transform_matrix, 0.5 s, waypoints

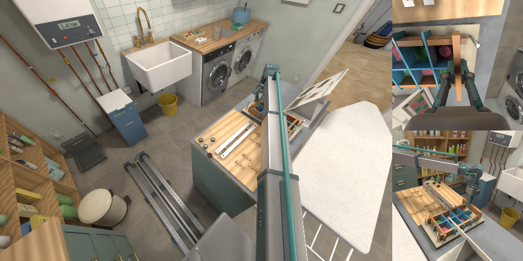R 852 501 951, 0 0 -100, 3 100 0, 11. Base. Camera 6 225 1613, 42 45 -79, 73 -68 0
matrix: -1.000 0.029 0.001 0.852 0.029 1.000 0.003 0.501 -0.001 0.003 -1.000 0.951; gripper: 0.011
base: 0.000 0.000 0.000

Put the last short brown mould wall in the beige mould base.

matrix: -1.000 0.026 -0.002 0.852 0.026 1.000 0.001 0.501 0.002 0.000 -1.000 0.928; gripper: 0.000
